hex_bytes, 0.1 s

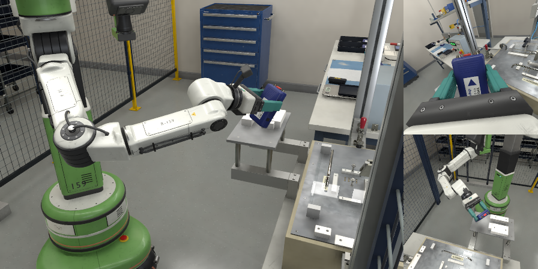R 188 395 972, 84 25 48, 46 14 -88, 66. Camera 515, -1 46 89, 100 2 0

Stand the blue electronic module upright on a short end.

8387DC8267CF9497B7683
